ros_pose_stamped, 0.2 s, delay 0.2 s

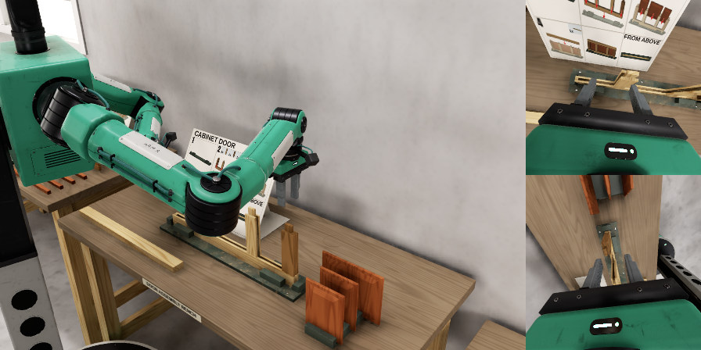R 535 -403 1099, -1 0 -100, -96 -27 1, 42. L 402 -17 1005, 59 17 -79, 28 -96 0, 62. Base. Camera -115 -1390 1775, 45 77 -46, 85 -52 -3
right_pose: {position: {x: 0.5347, y: -0.4029, z: 1.0988}, orientation: {x: 0.798, y: -0.603, z: -0.004, w: 0.000}}
right_gripper: {position: 0.0418}
left_pose: {position: {x: 0.4024, y: -0.0168, z: 1.0051}, orientation: {x: -0.936, y: -0.136, z: -0.322, w: 0.046}}
left_gripper: {position: 0.0624}
base: {forward: 0.0000, left: 0.0000, turn_left: 0.000}

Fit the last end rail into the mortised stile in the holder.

right_pose: {position: {x: 0.5346, y: -0.4015, z: 1.0999}, orientation: {x: 0.798, y: -0.603, z: -0.004, w: 0.001}}
left_pose: {position: {x: 0.4168, y: 0.0806, z: 1.0067}, orientation: {x: -0.961, y: -0.139, z: -0.238, w: 0.034}}
base: {forward: 0.0000, left: 0.0001, turn_left: 0.000}
